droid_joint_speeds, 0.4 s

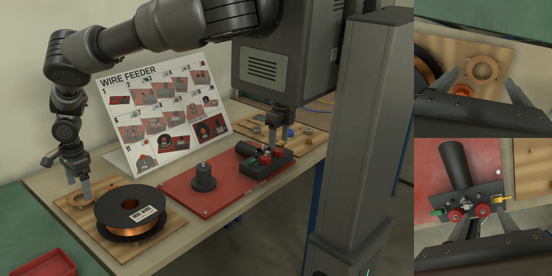R joints 66 33 -120 124 -63 -41 -4, 281 -230 107, 0 0 -100, 2 -100 0, 62. L joints 72 26 -128 53 -43 12 -145, 573 373 58, 0 0 -100, 100 -3 0, 102. Torso joints 940. Base. Camera -414 755 731, 65 -61 -46, -69 -73 -1

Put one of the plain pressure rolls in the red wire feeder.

[0.17, 0.23, 0.09, -0.11, 0.05, 0.29, -0.50, 0.44, 0.00, 0.00, 0.00, -0.01, 0.00, 0.00, 0.00, 0.07, 0.000, 0.000, 0.000, 0.000]
